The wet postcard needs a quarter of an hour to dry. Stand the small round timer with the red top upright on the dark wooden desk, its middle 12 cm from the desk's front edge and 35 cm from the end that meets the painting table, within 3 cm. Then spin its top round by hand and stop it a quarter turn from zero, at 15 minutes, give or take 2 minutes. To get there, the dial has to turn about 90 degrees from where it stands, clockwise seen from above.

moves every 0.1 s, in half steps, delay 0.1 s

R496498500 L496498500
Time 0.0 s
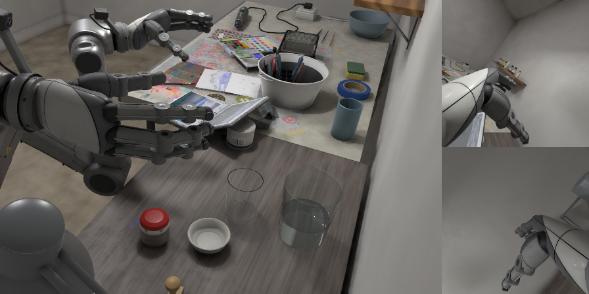C536 R494560354587503548548499412104t509490633i525612635m507613635r489613631e409633316 L494587469593515467464531412104t509510633i525388635m507387635r489387631e441674456

L501504492502506502500
L508516483503514506500
L513528473503520508500
L518536466505526511500
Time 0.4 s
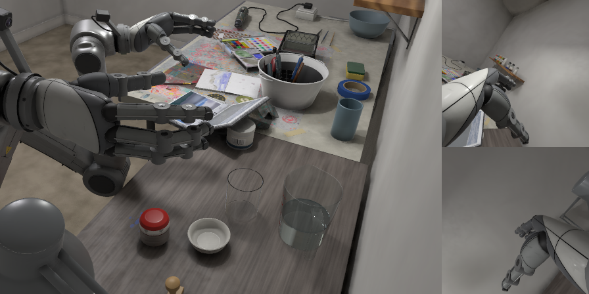C536 R493560354588503548548499412104t509490633i525612635m507613635r489613631e409633316 L495590467590519461457531415104t509510633i525388635m507387635r489387631e440675456

L520542462507530513500
L518544460507532515500
L516544459507532515500
L514546459507532515500
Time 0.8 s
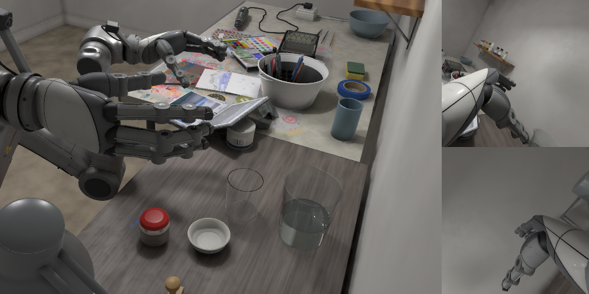C536 R493560354587503548548499412104t509490633i525612635m507613635r489613631e409633316 L499600458577529443436529428104t509510633i525388635m507387635r489387631e437679456

L512548457507532515500
L509548455507532515500
L503550454507532515500
L499552454507532515500
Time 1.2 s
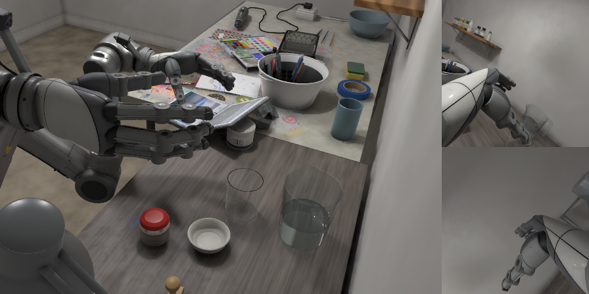C536 R493560354588503548548499412104t509490633i525612635m507613635r489613631e409633316 L502611448558539429419524447104t509510633i525388635m507387635r489387631e434682457

L493554453507532515500
L489556453507532513500
L481558450507532513500
L475560447507532515500
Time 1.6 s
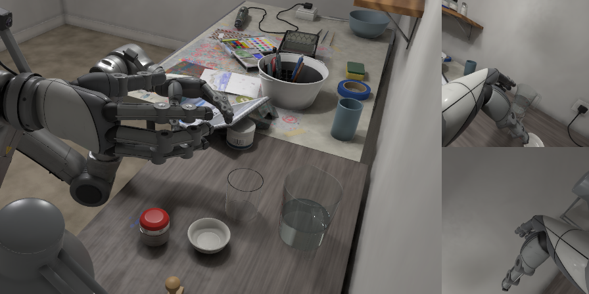C536 R493560354588503548548499412104t509490633i525612635m507613635r489613631e409633316 L499624437535548420406517469104t509510633i525388635m507387635r489387631e430686458

L467562444507532515500e473524511
L460564444507532515500e464528537
L453562447507530513500e461528542
L451558453507526511500e461524546
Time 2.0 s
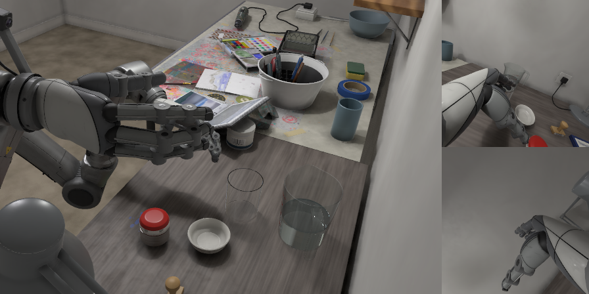C536 R493560354587503548548499412104t509490633i525612635m507613635r489613631e409633316 L491638425511554417401507492104t509510633i525388635m507387635r489387631e423692461

L454550459505522511500e466522533
L461540466503518508500
L474524477502512504500
hold
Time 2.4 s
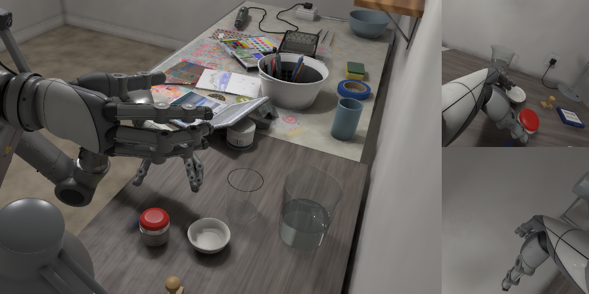C536 R493560354588503548548499412104t509490633i525612635m507613635r489613631e409633316 L482649417495557418400501507104t509510633i525388635m507387635r489387631e416696467

L496500498
hold
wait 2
L496496500
L496494498
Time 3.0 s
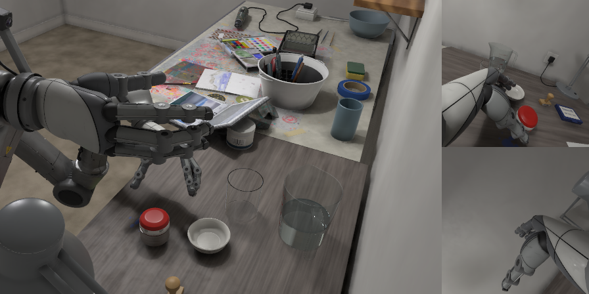C536 R493560354588503548548499412104t509490633i525612635m507613635r489613631e409633316 L482649416494557418400500508104t509510633i525388635m507387635r489387631e415697467

L496496498
hold
hold
L496498498
L495506491t501496501i500504501m500504500r500504500
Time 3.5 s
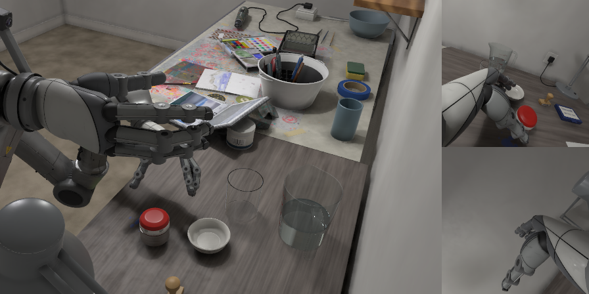C536 R493560354588503548548499412104t509490633i525612635m507613635r489613631e409633316 L481649416494557418400500508104t509510633i525388635m507387635r489387631e415697467

L492518481t501495501i500505501m500505500r500505500
L489528473t501494500i500505500m500505500r500505500
L487534467i500504500m500505500r500505500
L488536465t501497500i500503500m500505500r500505500
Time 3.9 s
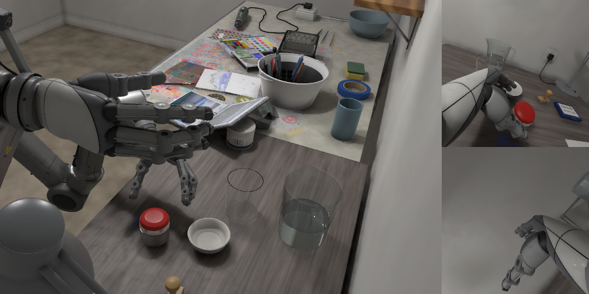C536 R493560354588503548548499412104t509490633i525612635m507613635r489613631e409633316 L480654411494557418400500508094t510503634i525394636m506393635r489392631e411699464

L488536465t500496501i500502500m500502500e468516499
L489532469t500483501i500509501m500505500e474512517
L489526475t500499500i500501500m500501500e479510512
L490520481500500500500t500494500i500503500m500503500e482508498
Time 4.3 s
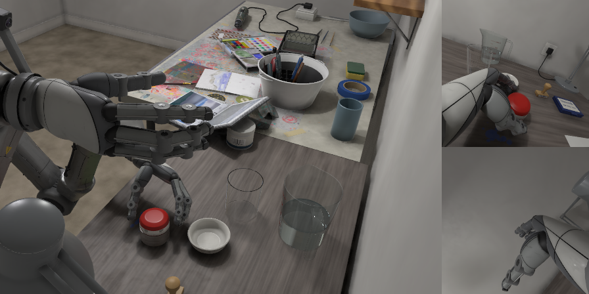C536 R493560354588503548548499412104t509490633i525612635m507613635r489613631e409633316 L478662404494557418400500508077t511493635i525401636m506398635r489396631e405703464

L493514485t499508499i500497499m500499500
L497506492
L496500496
Li500499500
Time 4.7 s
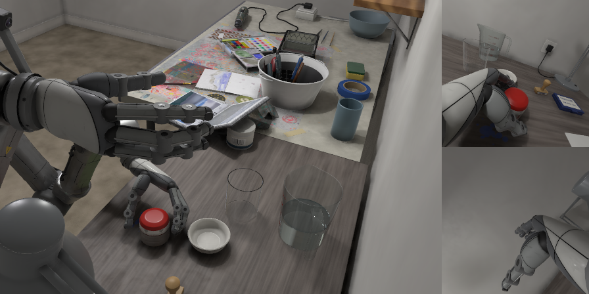C536 R493560354588503548548499412104t509490633i525612635m507613635r489613631e409633316 L477664402493557418400500508085t510499634i525398635m506398635r489397631e402704464

hold
Lt500499500i500502500m500502500r500502500
Lt501496500i500505500m500505500r500505500
Lm500505500r500505500
Lt501496500i500505500m500505500r500505500
L498498500t501496500i500505500m500505500r500505500
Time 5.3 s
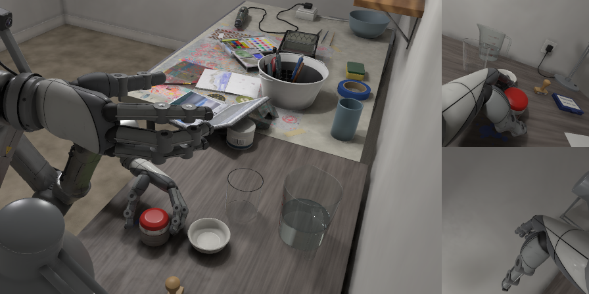C536 R493560354588503548548499412104t509490633i525612635m507613635r489613631e409633316 L477664402493557418400500508078t511497634i525402635m506403635r489401631e401704463

Lt501496500i500505500m500505500r500505500
Lt501496500i500505500m500505500r500505500
Lt501496500i500505500m501500500r500505500
Lt501496500i500505500m500499500r500505500
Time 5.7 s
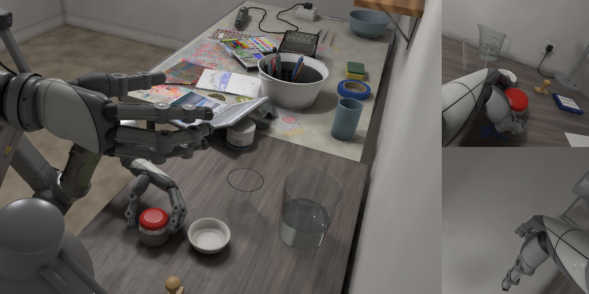C536 R493560354588503548548499412104t509490633i525612635m507613635r489613631e409633316 L477664402493557418400500508067t512492634i525409635m506408635r489408631e401704464

Lt501496500i500505500r500505500
Lt501495500i500505500r500499500
Lt501495500i500505500r500498500
Lt501496500i500501500
Lt500496500i500503500m500502500r500501500
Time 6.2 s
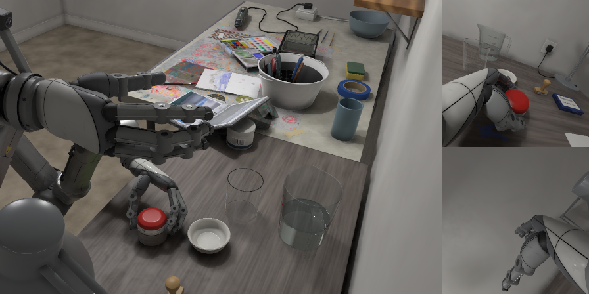C536 R493560354588503548548499412104t509490633i525612635m507613635r489613631e409633316 L477664402493557418400500508060t513486634i525414636m506406635r489410631e401704464

Lt501487499i499508499m500504500r500502500
Lt501479497i499513498m500506499r500503500
Lt501478496i499514498m500506499r500503500
L498492500t501478496i499516497m500507499r500504500
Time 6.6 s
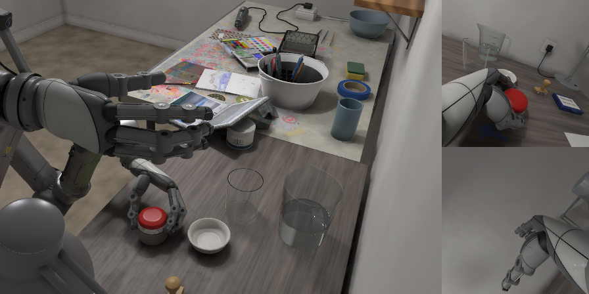C536 R493560354588503548548499412104t509490633i525612635m507613635r489613631e409633316 L477664402493557418400500508053t513482634i525416635m506410635r489411631e401704464

L498486500t501478496i499516497r500505500
L498470502t501479496
L499454506t501480495i499511498m500507499r500503500
L503444512t500490498i500506500m500507500r500503500
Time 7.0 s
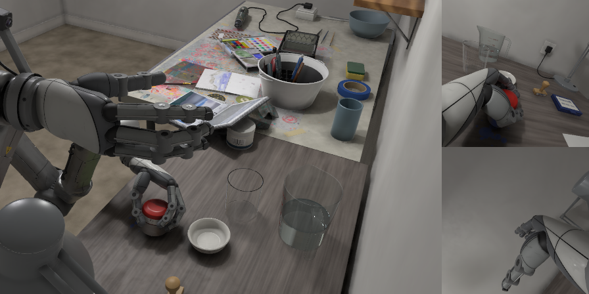C536 R493560354588503548548499412104t509490633i525612635m507613635r489613631e409633316 L477661402494557418400500508025t516465631i524430633m506416634r489414631e404703463

L502446516t499493499i500505500m500507500r500503500
L501464512t499495499i500505499m500506499
Lt499495499i499506499m500506499r500503499
Lt499495499r500503499
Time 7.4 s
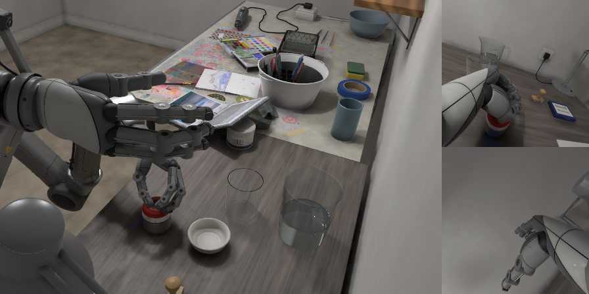C536 R493560354588503548548499412104t509490633i525612635m507613635r489613631e409633316 L478652405494557418400500508007t518455629i524437632m506424634r489417631e412699465

Lt497514506i501492504m500498502r500503500
Lt498511505i502495503m500500502r500504501
Lt498507504i501498502m500502502r500504501
Lt500499501i500504500m500504500r500505500
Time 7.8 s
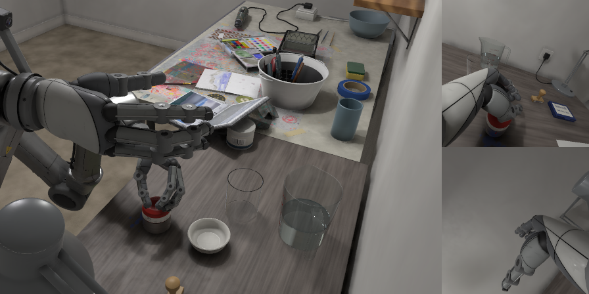C536 R493560354588503548548499412104t509490633i525612635m507613635r489613631e409633316 L478651405493557418400500508016t516462633i525434635m506426635r489421631e412699465

Lt501496500i500505500m500505500r500505500
Lt501495500i500505500m500505500r500505500
Li500505500m500505500r500505500
Lt501497500i500505500m500505500r500505500
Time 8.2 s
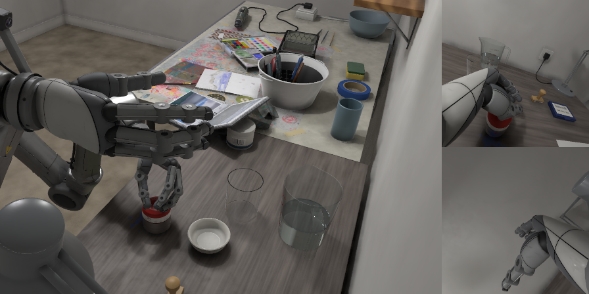C536 R493560354588503548548499412104t509490633i525612635m507613635r489613631e409633316 L478651405493557418400500508008t517460634i525439635m506432635r489427631e412699465

Lt501496500i500504500m500505500r500506500
L498498502t499505500i500494500m500501500r500507500
L497496508t498510500i501487501m500496500r500503499
L498494516t498512500i500486500m500491500r500497499
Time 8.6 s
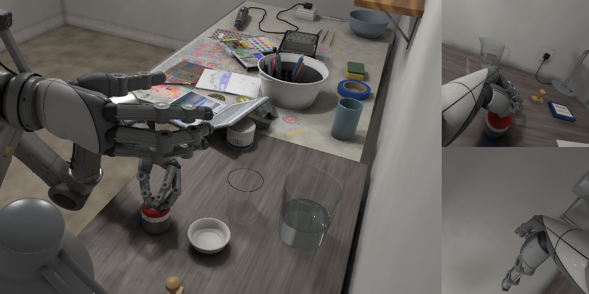C536 R493560354588503548548499412104t509490633i525612635m507613635r489613631e409633316 L478651405494557418400500508001t517457635i525443636m506438635r489433632e412699465

L500492522t498512500i500488500m500490500r499491499
L501492526t498511500i499490500m500489500r500488500
L501492528t498511500i500490500m500489500r500488500
L501494530t498511500i500490500m500489500r500489500
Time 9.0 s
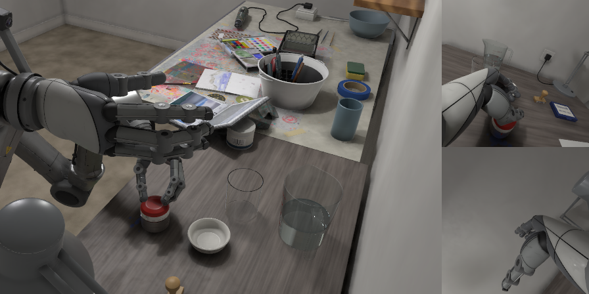C536 R493560354587503548548499412104t509490633i525612635m507613635r489613631e409633316 L478650410494557418400500508031t515473635i525425636m506426635r488426631e413698468

L501494530t498511500i500489500m500490500r500489500
L501496528t498511500i500489500m500490500r500489500
L501498526t498511499i500489499m500490500r500489500e499498508
L502498524t498510499i500490499m500489500r500490500
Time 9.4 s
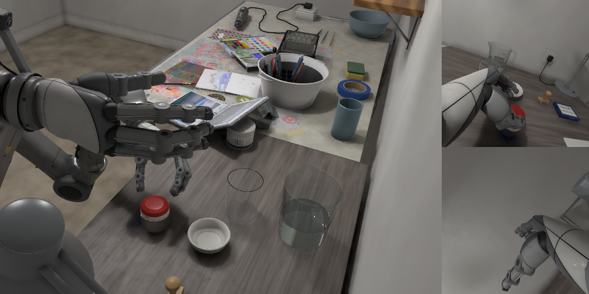C536 R493560354587503548548499412104t509490633i525612635m507613635r489613631e409633316 L479650416493557418400500508059t512487635i525411636m506412635r489411631e413697473

L500498518t498510500i500490500m500489500r500490500
L500500516t498511500i500490500m500489500r500490500
L499500514i500492500m500492500r500492500
L499498512
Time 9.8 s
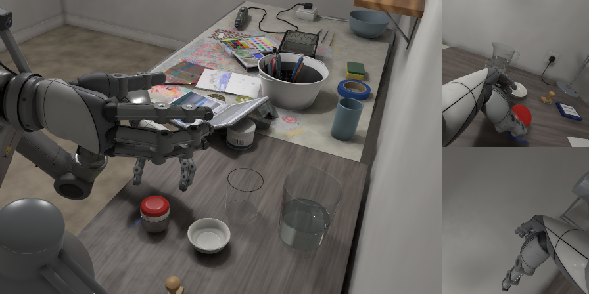C536 R493560354587503548548499412104t509490633i525612635m507613635r489613631e409633316 L479650421493557418400500508087t510500634i525398636m506398636r489397631e412697474

hold
hold
hold
L495510489t500498500i500503500m500502500r500503500
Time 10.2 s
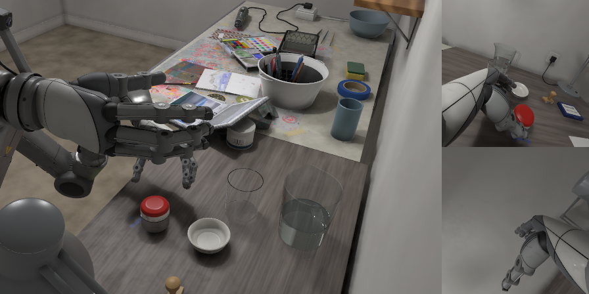C536 R493560354588503548548499412104t509490633i525612635m507613635r489613631e409633316 L480650422493557418400500508095t510504634i525393635m506393636r489393631e412697476

L494524481t500499500i500501500m500500499r500504500
L493536473t500493501i500504501m500502500
L493542469t500500499i500502500
L491540471t500501500i500501500
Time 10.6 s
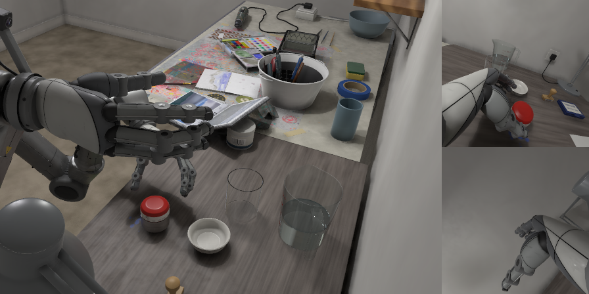C536 R493560354588503548548499412104t509490633i525612635m507613635r489613631e409633316 L479655419493557418400500508091t510502634i525395636m506394635r489396631e408700473

L492534475t500493501i500504501m500504500
L494526479t500499500i500501500m500501500
L496520483t500496500i500502500
Lt500489500i500506500m500503500
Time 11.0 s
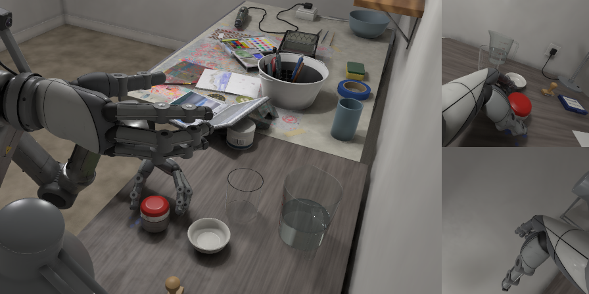C536 R493560354588503548548499412104t509490633i525612635m507613635r489613631e409633316 L478663414493557418400500508083t511497635i525399636m506398635r489397631e402704470

Lt500502500i500498500m500501500
L498498500t499506499i500496499m500499500
Lm500498500
Lt500502500i500500499m500502500r500502500
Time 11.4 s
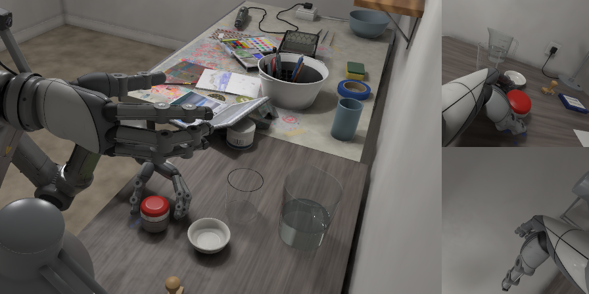C536 R493560354588503548548499412104t509490633i525612635m507613635r489613631e409633316 L478664413493557418400500508083t511498635i525399636m506398635r489397631e401704469

Lt501496500i500504500m500505500r500505500
Lt501496500i500506500r500505500
Li500507501m500505500r500505500
Lt501497500i500506500m500505500r500505500
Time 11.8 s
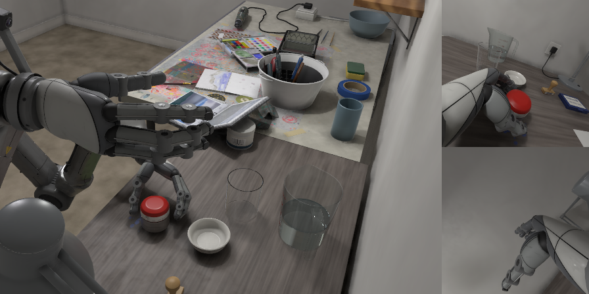C536 R493560354588503548548499412104t509490633i525612635m507613635r489613631e409633316 L478664413493557418400500508079t511497634i525401635m506402635r489401631e400704469

Lt501496500i500505500m500505500r500505500
Li500504500m500505500r500505500
Lt501496500i500505500m500505500r500505500
Lt501496500i500505500m500505500r500505500
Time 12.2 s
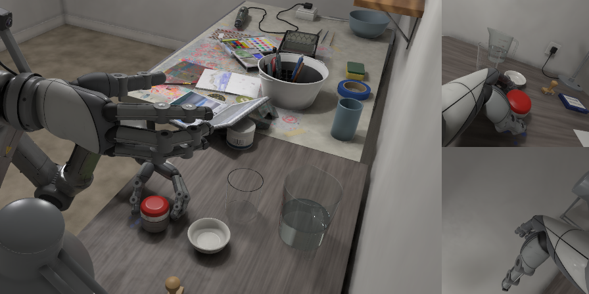C536 R493560354588503548548499412104t509490633i525612635m507613635r489613631e409633316 L478664413493557418400500508069t511493634i525409635m506408636r489407631e400704469

Lt501496500i500505500m500505500r500505500
Lt501496500i500505500m500505500r500505500
Lt501495500i500505500m500502500r500505500
Lt500495500i500502500r500505500
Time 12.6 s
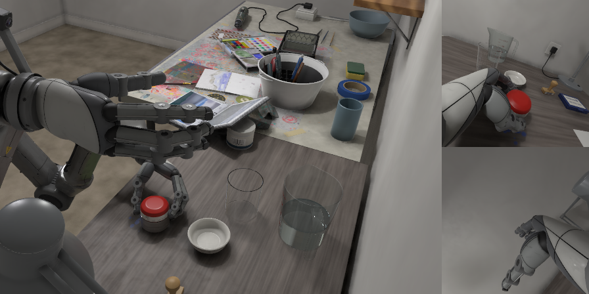C536 R493560354588503548548499412104t509490633i525612635m507613635r489613631e409633316 L478664413493557418400500508059t512489634i525414636m506413636r489414631e400704469

Lt501486499i499506499m500504499
Lt501477497i499511498m500506498r500503500
Lt501476497i499512498m500507498
Lt502475496i499514498m500509498r500504499
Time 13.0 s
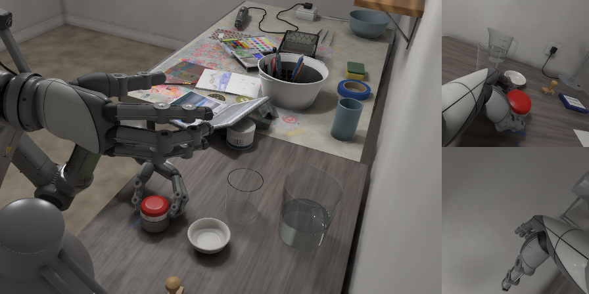C536 R493560354588503548548499412104t509490633i525612635m507613635r489613631e409633316 L478664413493557418400500508056t512487634i525416635m506414635r489417631e400704469

Lt501475496
Lt501475496
Lt501475496i499513498m500508499r500503500
Lt501475496
Lt501475496
L498492500t501475496
L498486500t501475496
L498470502t501476496
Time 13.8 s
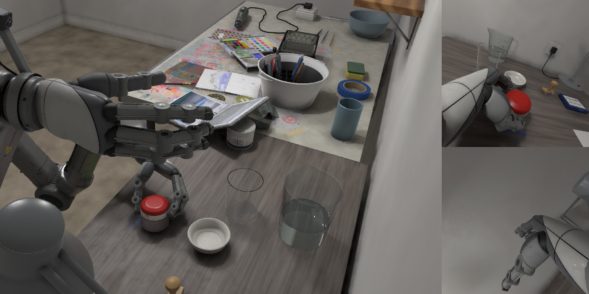C536 R493560354588503548548499412104t509490633i525612635m507613635r489613631e409633316 L478664413493557418400500508056t512487634i525416635m506414635r489417631e401704469

L500454504t501476496r500504499
L501442510t501476496e548476501
L502442516t501475496
L501462512t501475496
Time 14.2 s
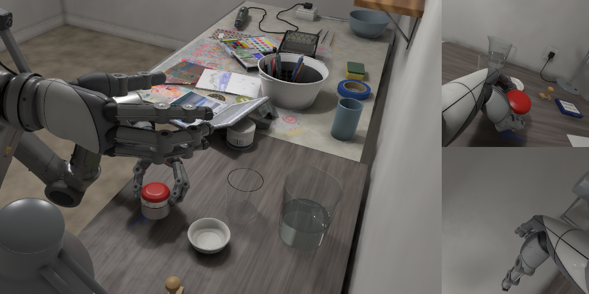C536 R493560354588503548548499412104t509490633i525612635m507613635r489613631e409633316 L478654414494557418400500508056t512487634i525416635m506414635r488418631e408701470

Lt501475496
L498496500t501475496
Lt501475496
L498498504t501475496
L500496522500498500500t501475496
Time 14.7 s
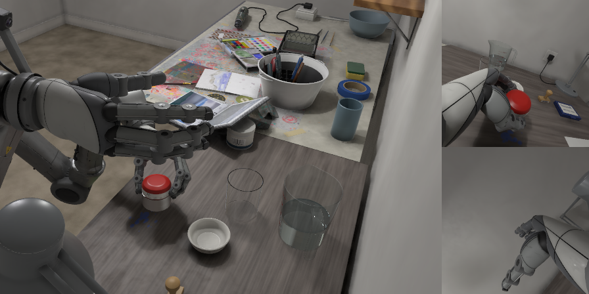C536 R493560354588503548548499412104t509490633i525612635m507613635r489613631e409633316 L479651415493557418400500508056t512487634i525416635m506414635r488418631e411698471

L504496543500496500500t501475496
L512496564500494500500t501475496
L519498574500494500500t500475496r501503500
L523510567500496500500t500475496
